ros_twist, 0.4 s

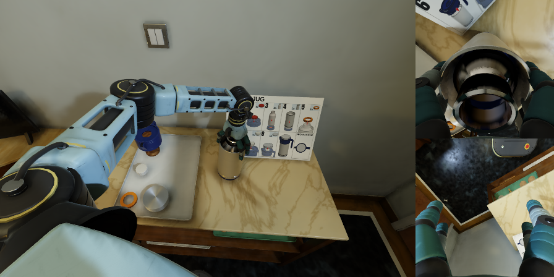R 365 -304 418, 0 0 -100, 0 100 0, 112, tips 19 -66 131, 19 66 131, -19 66 131, -19 -66 131. L 555 220 181, 1 1 -100, -21 -98 -1, 98, tips 19 59 132, 19 -55 132, -19 -59 132, -19 59 132. Base. Head 34 48. Camera 118 43 736, 55 38 -74, 56 -83 0

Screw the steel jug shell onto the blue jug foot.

right_twist: {linear: {x: 0.000, y: 0.000, z: 0.000}, angular: {x: 0.00, y: 0.00, z: 0.00}}
right_gripper: {position: 0.112}
right_thumb: {thumb_x: 0.000, thumb_y: 0.000, thumb_z: 0.000}
right_index: {index_x: 0.000, index_y: 0.000, index_z: 0.000}
right_middle: {middle_x: 0.000, middle_y: 0.000, middle_z: 0.000}
right_ring: {ring_x: 0.000, ring_y: 0.000, ring_z: 0.000}
left_twist: {linear: {x: 0.002, y: 0.001, z: 0.002}, angular: {x: 0.00, y: 0.00, z: -0.31}}
left_gripper: {position: 0.083}
left_thumb: {thumb_x: 0.000, thumb_y: 0.000, thumb_z: 0.000}
left_index: {index_x: 0.000, index_y: 0.000, index_z: 0.000}
left_middle: {middle_x: 0.000, middle_y: -0.002, middle_z: 0.000}
left_ring: {ring_x: 0.000, ring_y: 0.000, ring_z: 0.000}
cmd_vel: {linear: {x: 0.000, y: 0.000}, angular: {z: 0.000}}
head: {pan: 0.00, tilt: 0.00}
